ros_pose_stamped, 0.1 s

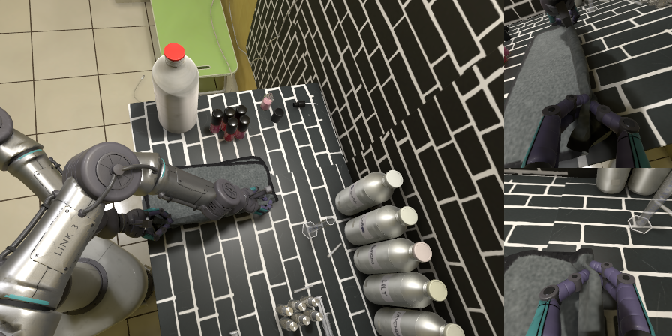R 439 -365 824, 52 -50 -69, -63 -77 8, 0, tips 0 -3 93, 8 7 96, -8 8 96. L 274 -207 824, 52 -62 -59, -84 -47 -26, 0, tips 0 6 93, 8 -4 95, -8 -5 95. Camera 192 -315 1545, 38 3 -92, 51 -84 19
right_pose: {position: {x: 0.4386, y: -0.3647, z: 0.8245}, orientation: {x: 0.871, y: -0.294, z: 0.356, w: 0.167}}
right_gripper: {position: 0.0000}
right_thumb: {thumb_x: 0.0000, thumb_y: -0.0029, thumb_z: 0.0926}
right_index: {index_x: 0.0076, index_y: 0.0070, index_z: 0.0963}
right_middle: {middle_x: -0.0076, middle_y: 0.0082, middle_z: 0.0964}
left_pose: {position: {x: 0.2737, y: -0.2068, z: 0.8239}, orientation: {x: 0.738, y: -0.500, z: 0.436, w: 0.121}}
left_gripper: {position: 0.0000}
left_thumb: {thumb_x: 0.0000, thumb_y: 0.0057, thumb_z: 0.0933}
left_index: {index_x: 0.0076, index_y: -0.0043, index_z: 0.0948}
left_middle: {middle_x: -0.0076, middle_y: -0.0047, middle_z: 0.0948}

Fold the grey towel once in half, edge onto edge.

right_pose: {position: {x: 0.4355, y: -0.3675, z: 0.8218}, orientation: {x: 0.865, y: -0.311, z: 0.359, w: 0.161}}
right_thumb: {thumb_x: 0.0000, thumb_y: 0.0090, thumb_z: 0.0855}
right_index: {index_x: 0.0076, index_y: -0.0067, index_z: 0.0893}
right_middle: {middle_x: -0.0076, middle_y: -0.0052, middle_z: 0.0900}
left_pose: {position: {x: 0.2713, y: -0.2087, z: 0.8206}, orientation: {x: 0.739, y: -0.499, z: 0.436, w: 0.124}}
left_thumb: {thumb_x: 0.0000, thumb_y: -0.0223, thumb_z: 0.0651}
left_index: {index_x: 0.0076, index_y: 0.0201, index_z: 0.0762}
left_middle: {middle_x: -0.0076, middle_y: 0.0200, middle_z: 0.0765}
